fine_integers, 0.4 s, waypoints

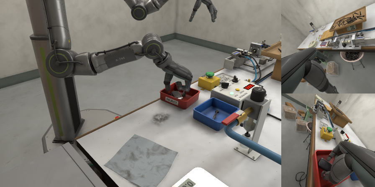R 551 -355 22, 0 0 -100, 97 25 0, 24, tips 18 27 148, 18 85 150, 8 51 87, -12 46 76, -25 47 69. L 729 266 198, 0 0 -100, -100 0 0, 114, tips 18 13 147, 25 -124 148, 5 -124 149, -15 -125 145, -33 -123 122. Camera 469 -1178 487, -7 87 -49, 100 8 -1
55136,-35522,2241,-19183,-24859,57,2383,1798,2661,14818,1793,8513,14953,771,5134,8678,-1197,4642,7605,-2530,4671,6941,72869,26565,19779,22214,-22209,-34,11420,1789,1259,14701,2510,-12408,14843,479,-12449,14910,-1495,-12533,14464,-3345,-12295,12239

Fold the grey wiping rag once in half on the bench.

55131,-35459,3855,-19184,-24861,60,2364,1787,2640,14818,1785,8442,14951,770,5136,8839,-1193,4777,7802,-2495,4683,6983,72881,26575,21394,22215,-22220,-14,11420,1789,1259,14701,2510,-12408,14843,479,-12449,14910,-1495,-12533,14464,-3345,-12295,12239
